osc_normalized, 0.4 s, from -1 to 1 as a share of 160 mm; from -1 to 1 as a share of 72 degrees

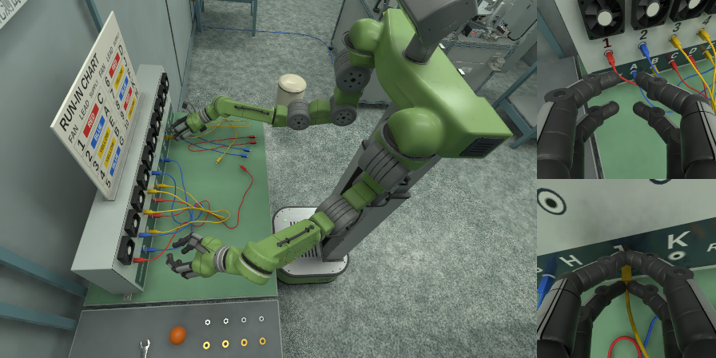R 726 -225 69, 84 14 -52, 0 -97 -26, 0, tips 18 -4 145, 18 4 146, -18 8 146, -18 -8 146. L 616 349 219, 78 -29 -56, -34 -94 0, 15, tips 18 16 147, 18 -15 146, -18 -16 146, -18 16 146. Base. Camera 472 592 941, -13 -55 -82, -99 7 11

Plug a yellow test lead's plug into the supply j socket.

[-0.052, -0.002, -0.014, 0.000, 0.000, 0.000, 1.00, 0.000, 0.000, 0.000, 0.000, 0.000, 0.000, 0.000, 0.000, 0.000, 0.000, 0.000, 0.000, 0.014, -0.002, -0.007, 0.000, 0.000, 0.000, 0.77, 0.000, 0.000, 0.000, 0.000, 0.000, 0.000, 0.000, 0.000, 0.000, 0.000, 0.000, 0.000, 0.005, 0.000, 0.001]
